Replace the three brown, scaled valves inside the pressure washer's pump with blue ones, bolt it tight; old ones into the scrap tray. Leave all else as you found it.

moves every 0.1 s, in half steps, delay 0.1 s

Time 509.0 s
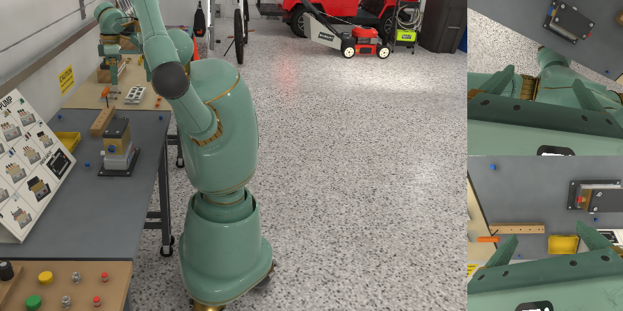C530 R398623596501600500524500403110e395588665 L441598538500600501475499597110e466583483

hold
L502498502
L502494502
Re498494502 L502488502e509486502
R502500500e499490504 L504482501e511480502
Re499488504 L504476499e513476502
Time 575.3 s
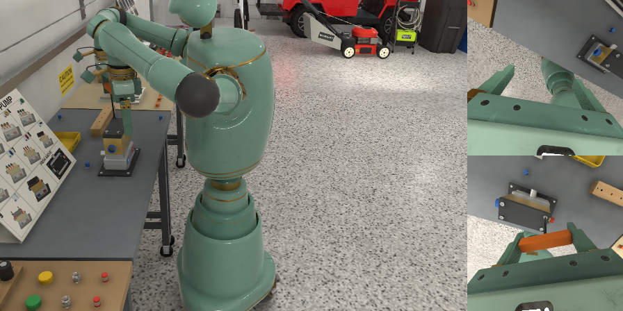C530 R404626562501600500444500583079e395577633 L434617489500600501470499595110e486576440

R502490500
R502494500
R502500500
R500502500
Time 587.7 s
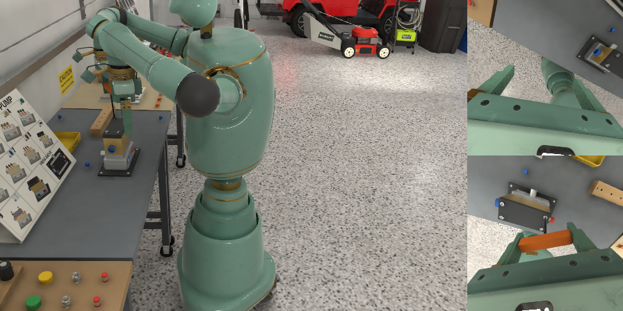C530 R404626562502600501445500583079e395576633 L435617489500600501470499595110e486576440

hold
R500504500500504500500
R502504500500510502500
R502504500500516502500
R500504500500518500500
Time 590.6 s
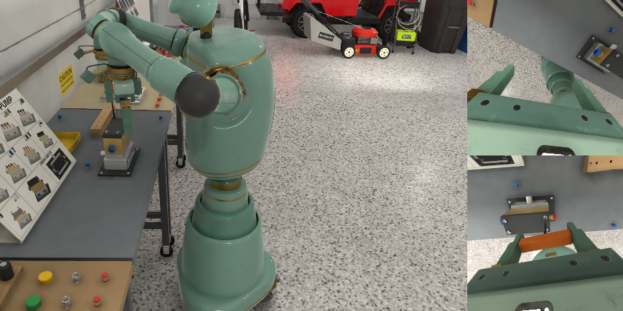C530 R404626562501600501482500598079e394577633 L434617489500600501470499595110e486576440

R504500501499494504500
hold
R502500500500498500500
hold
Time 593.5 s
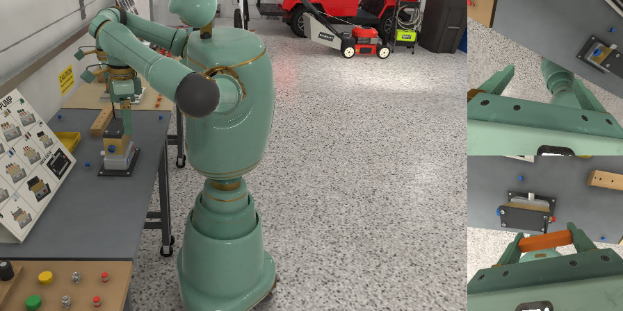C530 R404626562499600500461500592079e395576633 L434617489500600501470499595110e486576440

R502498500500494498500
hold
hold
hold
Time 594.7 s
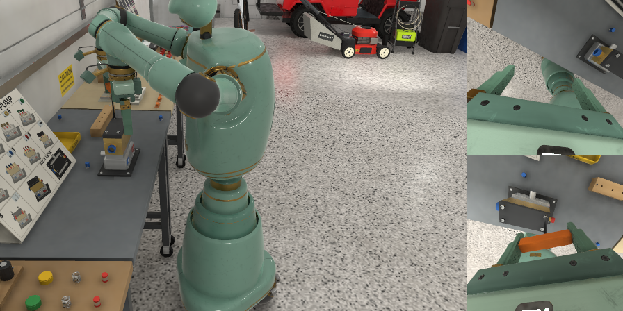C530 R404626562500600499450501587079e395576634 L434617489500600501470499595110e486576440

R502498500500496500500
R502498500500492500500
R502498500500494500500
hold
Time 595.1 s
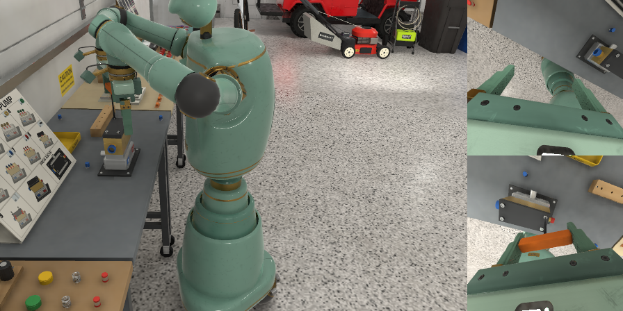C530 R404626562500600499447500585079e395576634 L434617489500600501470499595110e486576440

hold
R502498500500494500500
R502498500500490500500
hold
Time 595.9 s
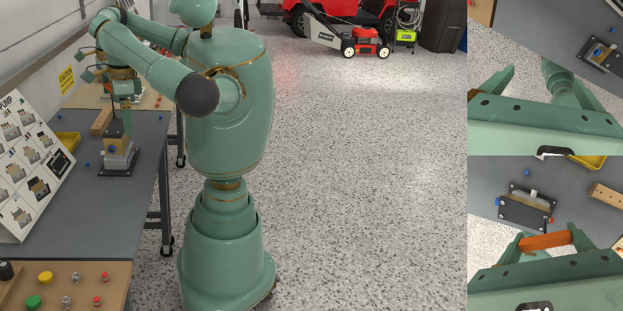C530 R404626562500600500441500581079e395575633 L434617489500600501470499595110e486576440

hold
hold
hold
R502498500500494500500
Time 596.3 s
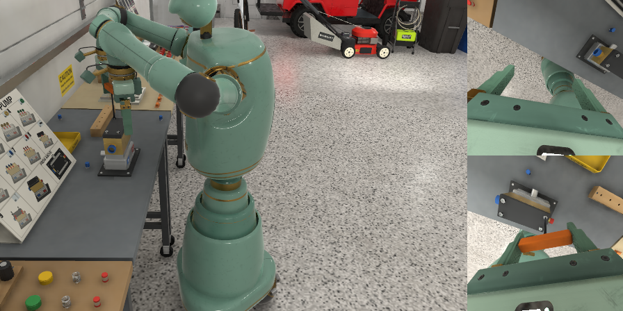C530 R404626562499600499439500579079e395575634 L434617489500600501470499595110e486576440

R502498500500490500500
hold
hold
R502498500500494500500
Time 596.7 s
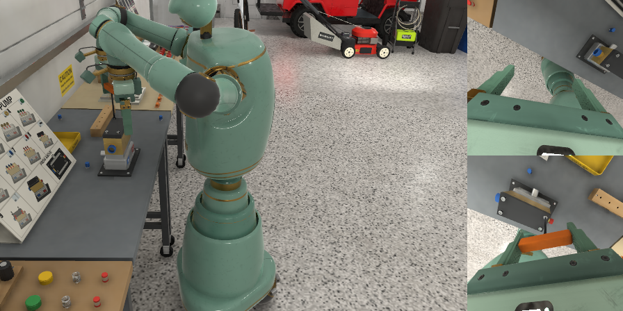C530 R404626562499600499436500577079e395575634 L434617489500600501470499595110e486576440

R502498500500490500500
R502498500500492500500
hold
hold
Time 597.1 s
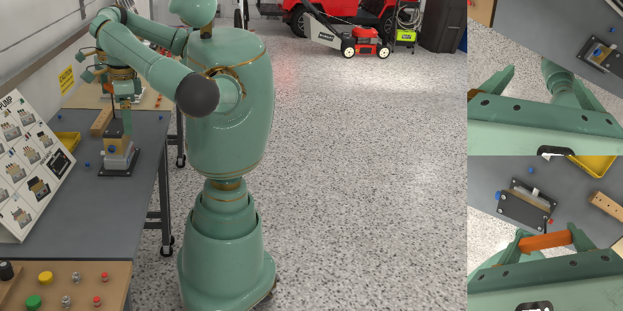C530 R404626562499600499432500574079e395575634 L434617489500600501470499595110e486576440

R502498500500494500500
R502498502500488500500
R502498502500484500500
R500498500500480498500
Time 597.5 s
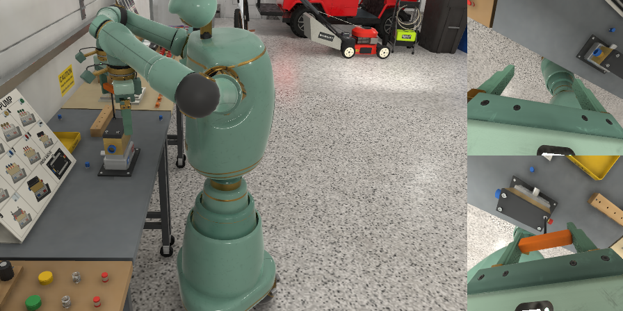C530 R404626562499600499429500571079e395575634 L434617489500600501470499595110e486576440

R500498502500478498500
R502498502500478500500
R502498500500476500500
R502498500500474500500
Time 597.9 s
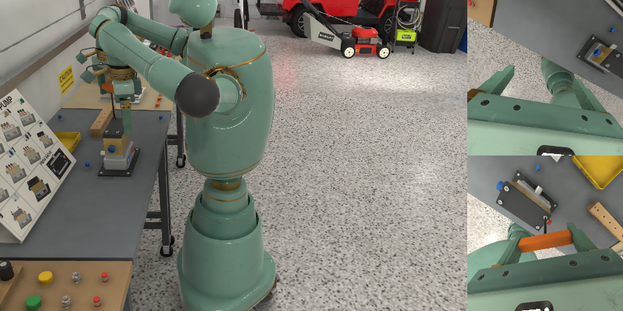C530 R404626562500600499419500559079e395574634 L434617489500600501470499595110e486576440

R502498500500472500500
R502498500500472500500
R502498500500474500500
R502498500500476500500
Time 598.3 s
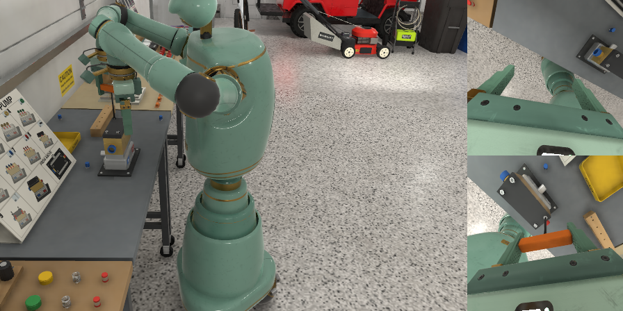C530 R404626562500600499409500540079e396573634 L434617489500600501470499595110e486576440

R502498502498484500500
hold
R502498502
hold
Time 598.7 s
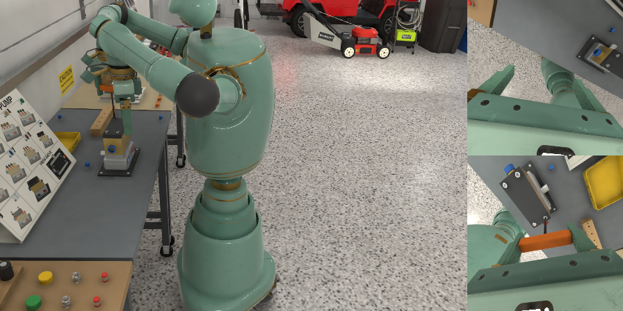C530 R404626562500600499404500529079e396573634 L434617489500600501470499595110e486576440

hold
R502492502
R500488500
R502482500
R502478502
R506478501500504502500
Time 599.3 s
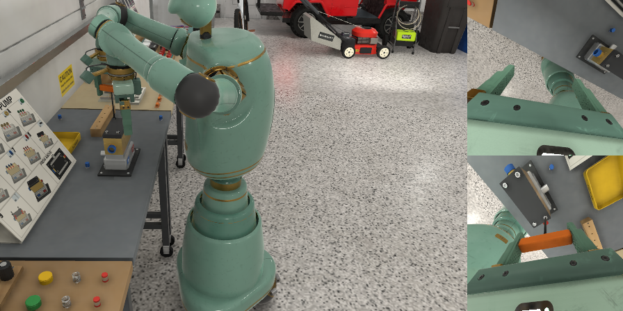C530 R404626562501600499404501529079e396573634 L434617489500600501470499595110e486576440

R508482500500512502500
R510498500502520500500
R510502500502528498500
R514500501500532500500
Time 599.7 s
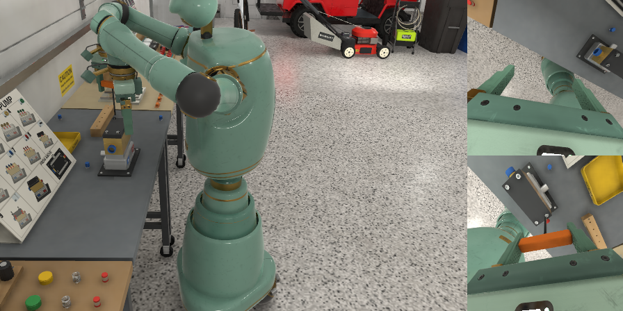C530 R405623562500600499407500538079e396571634 L435617489500600501470499595110e486576440

R517498503500532500500
R519498503500532500500
R516500501500534500500
R516502499502534500500
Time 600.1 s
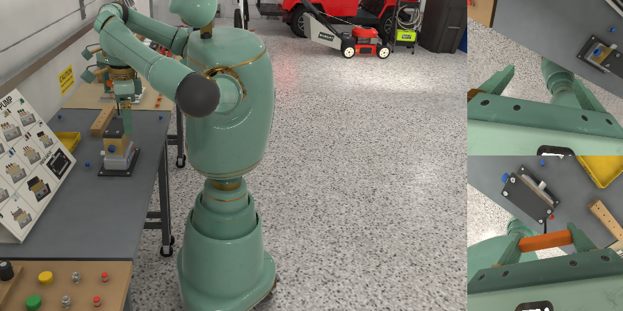C530 R409623562500600499419500559079e396572634 L434617489500600501470499595110e486576440

R516502499502532500500
R516502501500532500500
R514502501500530500500
R511500502500522500500
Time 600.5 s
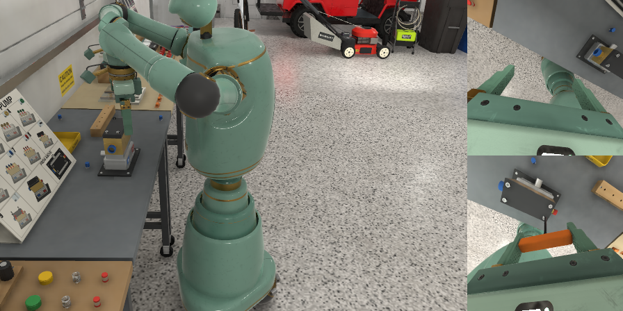C530 R412624562500600500437500578079e396573632 L434617489500600501470499595110e486576440

R506500501500514500500
R504500499
R502500500500502500500
hold
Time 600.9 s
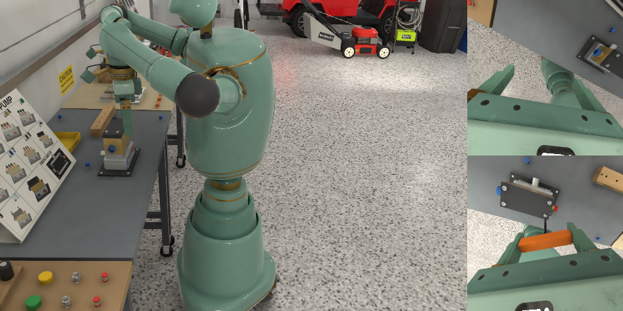C530 R413624562500600500447500585079e395574632 L434617489500600501470499595110e486576440

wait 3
R498500500
hold
R500500498
R500500500
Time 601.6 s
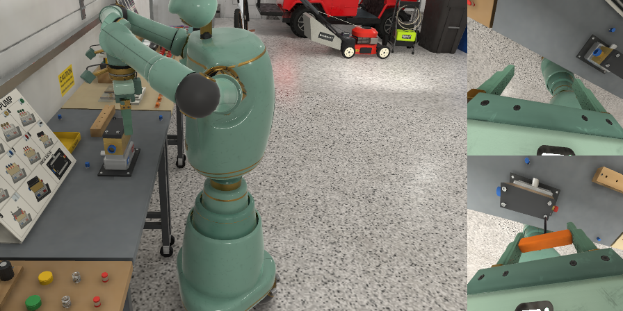C530 R413625562500600500447500585079e395574632 L434617489500600501470499595110e486576440

R500502500
R500504500
R500506500
R500506500
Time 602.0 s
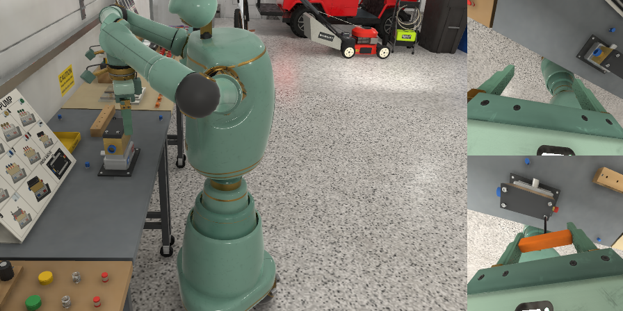C530 R413625562500600500447500585079e395574632 L434617489500600501470499595110e486576440

R500506502
R500498500
R500496500
hold
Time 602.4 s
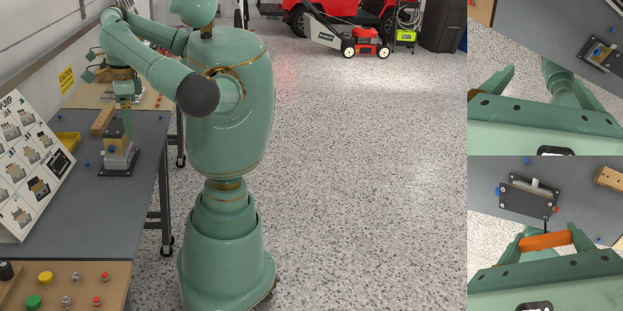C530 R413626562500600500447500585079e395575632 L434617489500600501470499595110e486576440

hold
hold
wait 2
R502502502
hold
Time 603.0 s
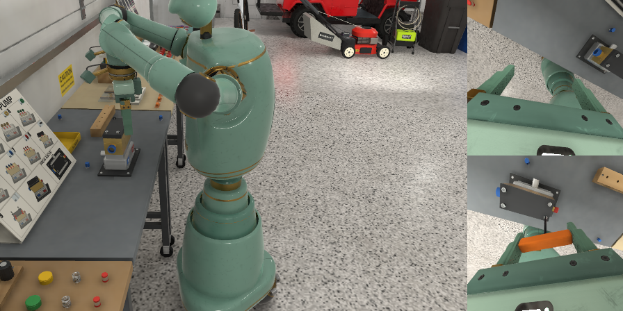C530 R413626562500600500447500585079e395575632 L434617489500600501470499595110e486576440

R502504502
hold
R500504500
R500504500
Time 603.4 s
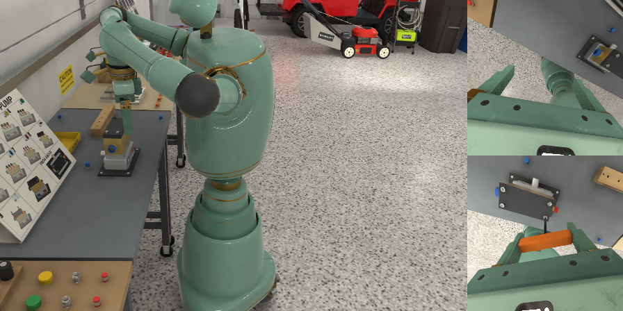C530 R413627562499600500447500585079e395575632 L434617489500600501470499595110e486576440

hold
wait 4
R500504502
hold
R502502502
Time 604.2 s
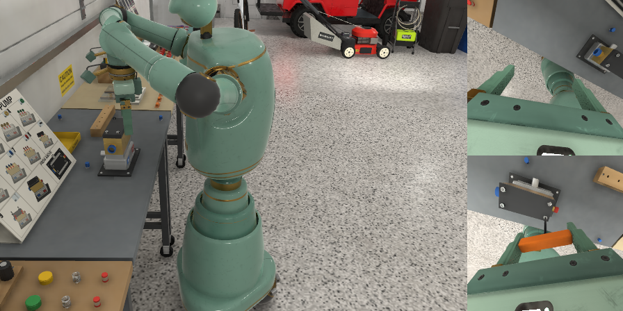C530 R413627562500600500447500585079e395575632 L434617489500600501470499595110e486576440

R504504499
R502504498
R500502498
hold
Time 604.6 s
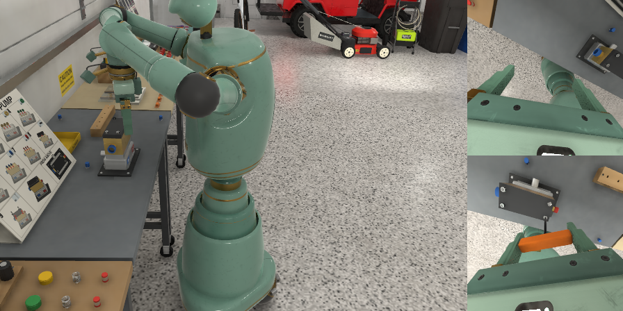C530 R413627562499600500447499585079e395575632 L434617489500600501470499595110e486576440

R498504498
hold
R498504500
R496502503
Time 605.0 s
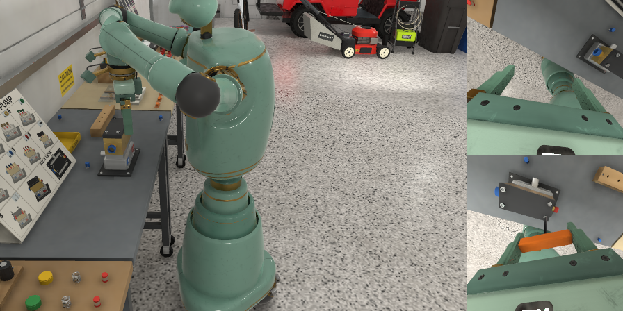C530 R413627562500600501447499585079e395575631 L435617489500600501470499595110e486576440

hold
R498504502
R501504504
R501504506
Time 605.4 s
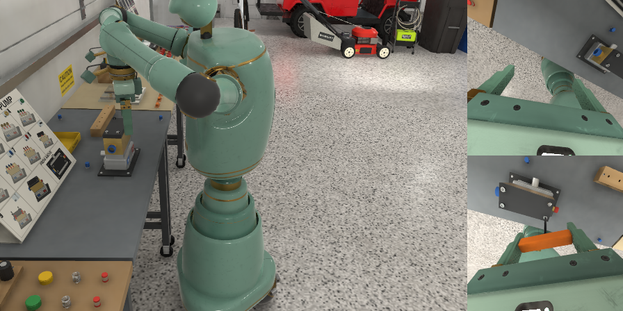C530 R413627562500600500447500585079e395575632 L435617489500600501470499595110e486576440

R501502504
R503504504
R505504503
R507504503
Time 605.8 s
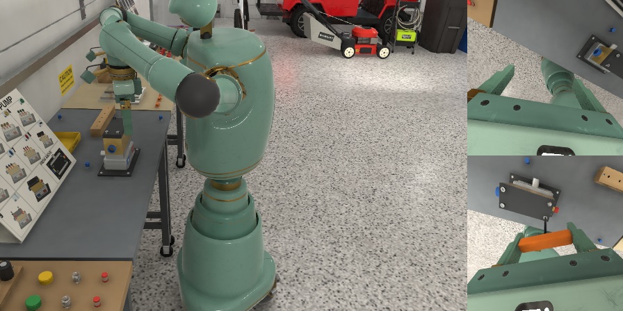C530 R413627562500600499447501585079e395575633 L434617489500600501470499595110e486576440

R504504501
R504504499
R506504499
R506504499
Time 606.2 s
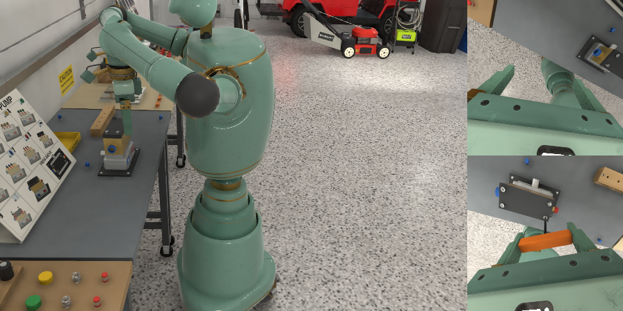C530 R413627562498600500447499585079e395575632 L434617489500600501470499595110e486576440

R504504497
R501502496
hold
R502504498
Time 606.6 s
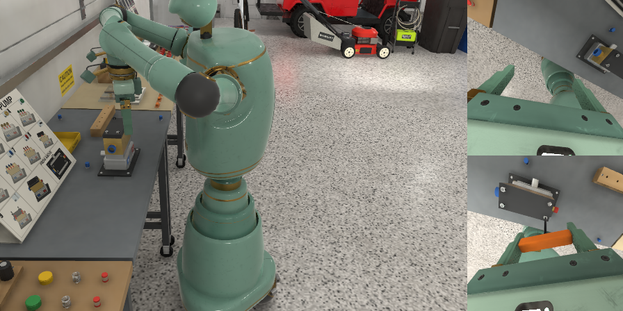C530 R413627562499600501447498585079e395575631 L434617489500600501470499595110e486576440

R499504496
R497504496
R496502499
hold
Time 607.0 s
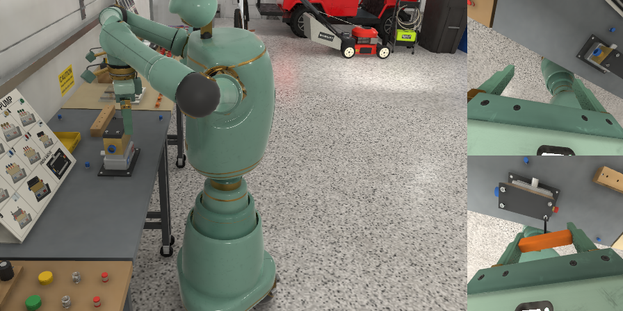C530 R413627562500600501447499585079e395575631 L435617489500600501470499595110e486576440

R496504501
R496504503
hold
R499502504
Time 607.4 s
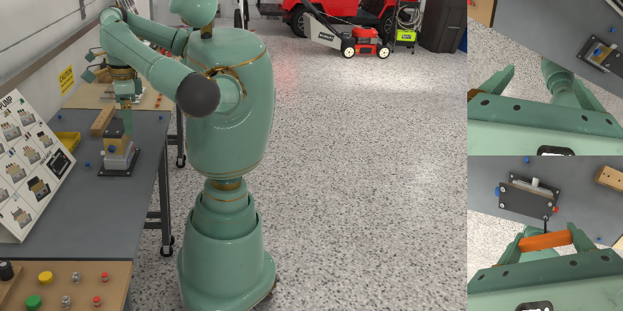C530 R413627562501600500447500585079e395575632 L435617489500600501470499595110e486576440

hold
R499504504
R499504506
R503504506
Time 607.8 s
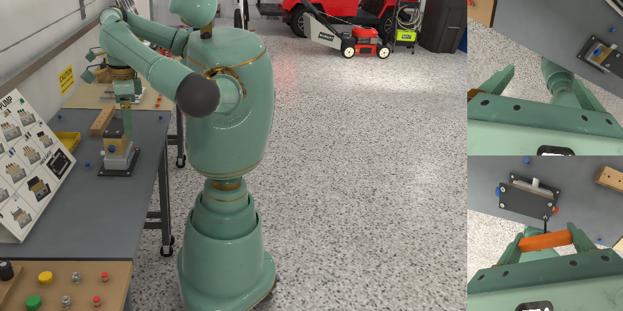C530 R413627562500600499447501585079e395576633 L435617488500600501470499595110e486576440

hold
R505504503
hold
R504504501
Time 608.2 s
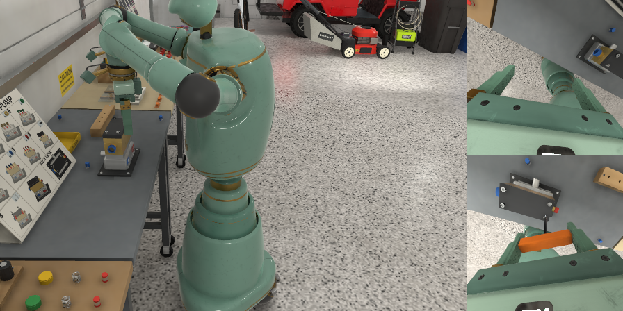C530 R413627562499600499447500585079e395575633 L434617488500600501470499595110e486576440

R504504501
R504504499
R502504500
hold
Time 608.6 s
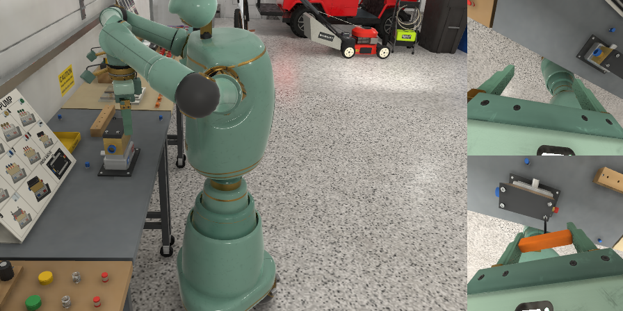C530 R413627562498600500447499585079e395575632 L434617489500600501470499595110e486576440

R502504500
R500504500
R500502502500502498500
R502504502500504500500
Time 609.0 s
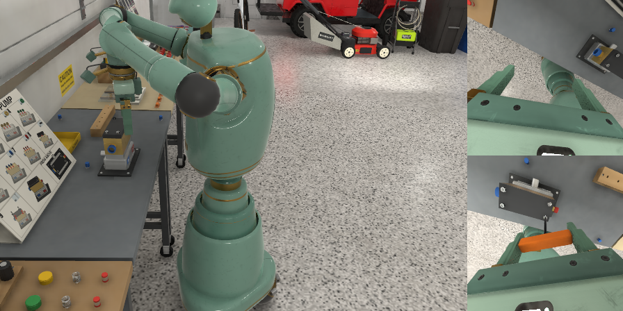C530 R413627562499600500447499585079e395575632 L434617489500600501470499595110e486576440

R502504500500502500500
R502504500500496500500
R498504502500492498500
R500504502
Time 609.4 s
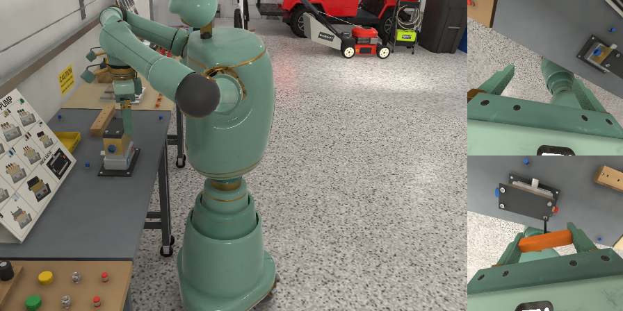C530 R413627562499600500448499585079e395575632 L434617489500600501470499595110e486576440

R502504500500502500500
R500504500502508500500
R500502500
R502504502500498500500
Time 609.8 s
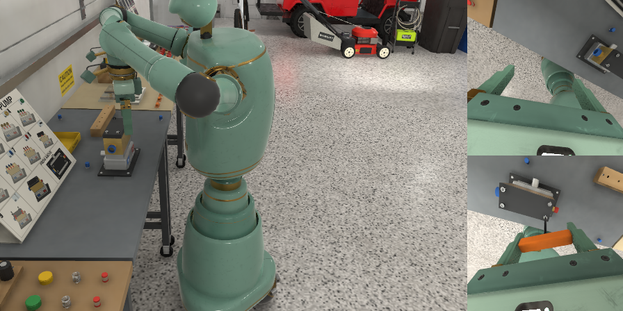C530 R413627562500600500448500585079e395575632 L434617489500600501470499595110e486576440

R502504500500494500500
R502504502500494500500
R502502500500500500500
R502504500500506500500
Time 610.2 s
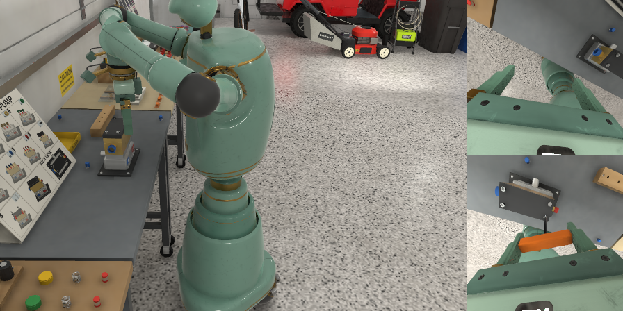C530 R413627562499600500446500584079e395575632 L434617489500600501470499595110e486576440

R502504500500506500500
R502504500500500500500
R498504498500494498500
R498502500500494498500
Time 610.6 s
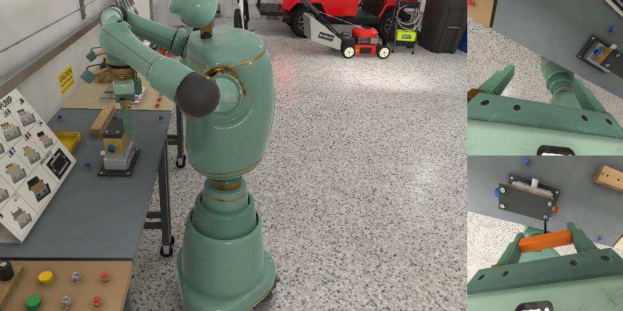C530 R413627562499600500448499586079e395575632 L434617489500600501470499595110e486576440

R500504500
R500504500500504502500
R498504500500508500500
R498502502500504500500
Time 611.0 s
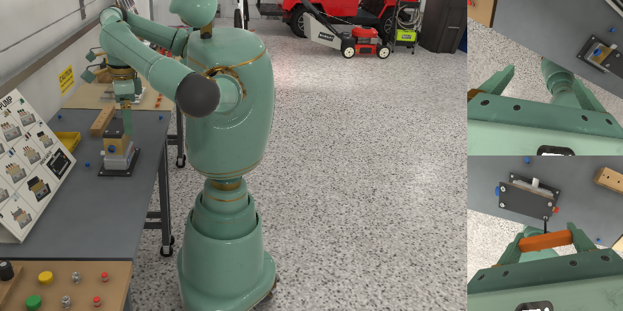C530 R413627562499600500447499585079e395575632 L434617489500600501470499595110e486576440

R498504502500496500500
R503504504500492502500
R503504504500496502500
R500504502502504500500
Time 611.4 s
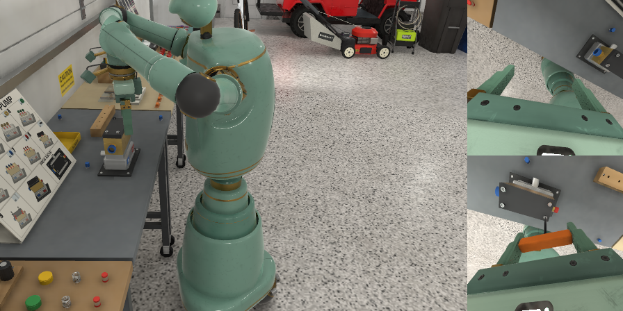C530 R413627562500600500446500584079e395575632 L434617489500600501470499595110e486576440

R502502502502508500500
hold
R503504504500498500500
R502504500502492498500
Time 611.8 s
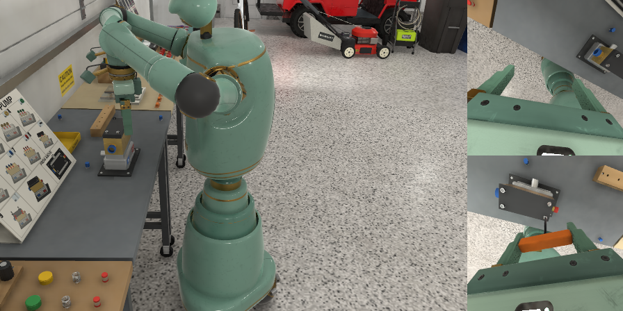C530 R413627562499600500449500586079e395575632 L434617489500600501470499595110e486576440

R502504498
R504504497502500500500
R504504499500506500500
R500504500498506498500
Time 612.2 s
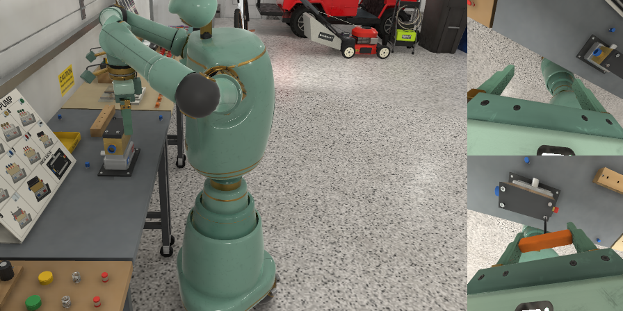C530 R413627562499600501447499585079e395574631 L434617489500600501470499595110e486576440

R500504500498500498500
R498504498500494498500
R498502498500494500500
hold
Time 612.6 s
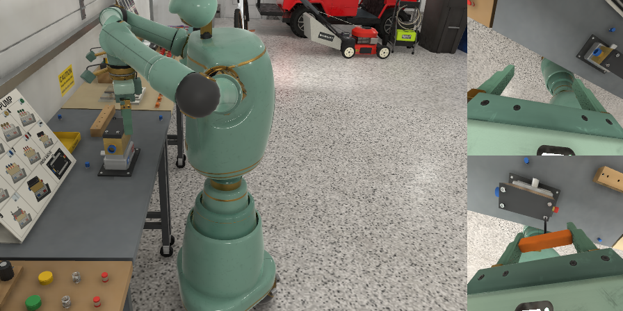C530 R413627562500600500447499585079e395575632 L434617489500600501470499595110e486576440

R496504501498504500500
R496504503498508500500
R498504502500504502500
R498502502500496502500
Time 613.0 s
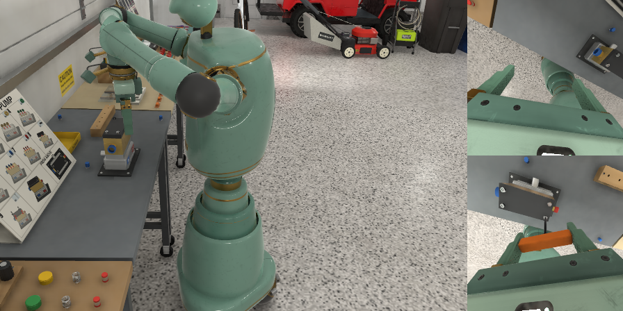C530 R413627562501600500449500586079e395575632 L435617489500600501470499595110e486576440

R499504504500492502500
R501504504500496502500
R501504504502504502500
R503502504502508502500
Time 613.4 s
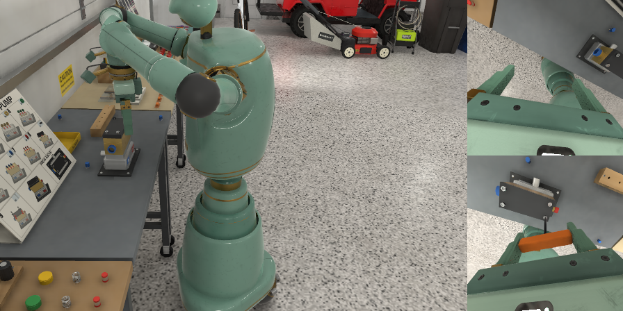C530 R413627562500600499446501584079e395575633 L435617489500600501470499595110e486576440

R503504504
R503504504502496500500
R505504503502492500500
R504504501
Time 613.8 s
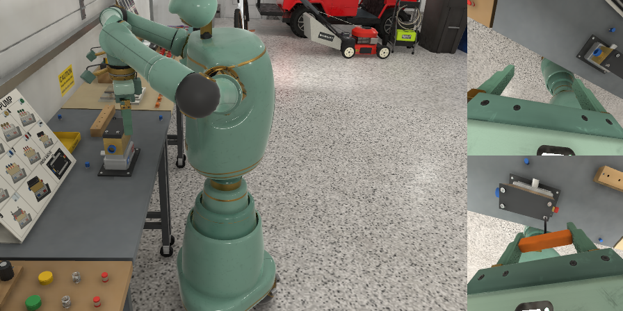C530 R413627562499600499447500585079e395575633 L434617489500600501470499595110e486576440

R504504499504502497500
R504504499502508498500
hold
R506504499500498498500
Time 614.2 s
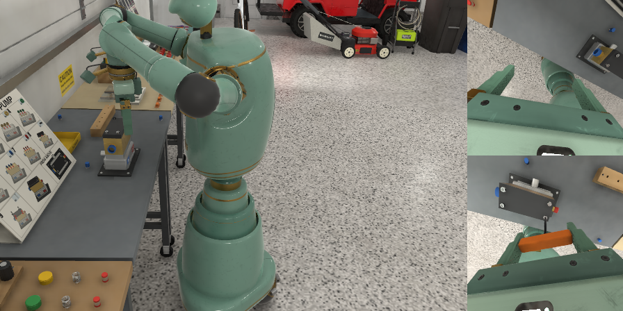C530 R413627562498600500448499586079e395575632 L434617489500600501470499595110e486576440

R503504495502492498500
hold
R499504496499500496500
R500502498497506496500
